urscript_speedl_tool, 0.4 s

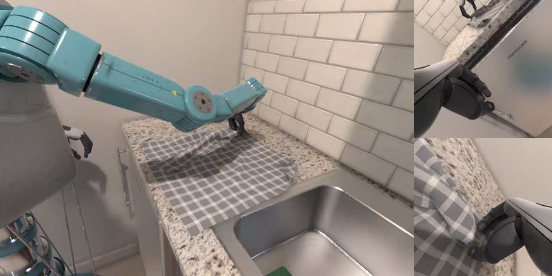R 141 377 827, 21 97 14, -46 -3 89, 35, tips 15 22 124, 21 71 125, 4 71 125. L -454 463 721, 16 98 7, -90 18 -41, 10, tips 15 -34 124, 21 -59 125, 4 -60 125. Camera 1324, 2 46 89, 100 -5 0

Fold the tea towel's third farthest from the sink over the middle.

speedl(in_tool([0.005, 0.000, 0.017, 0.00, 0.00, 0.00]), a=5) # right
rq_move(173) # right
set_thumb([0.000, 0.007, 0.000]) # right
set_index([0.000, -0.005, 0.000]) # right
set_middle([-0.001, -0.009, 0.001]) # right
speedl(in_tool([0.000, 0.000, 0.000, 0.00, 0.00, 0.00]), a=5) # left
rq_move(229) # left
set_thumb([0.000, 0.000, 0.000]) # left
set_index([0.000, 0.000, 0.000]) # left
set_middle([0.000, 0.000, 0.000]) # left
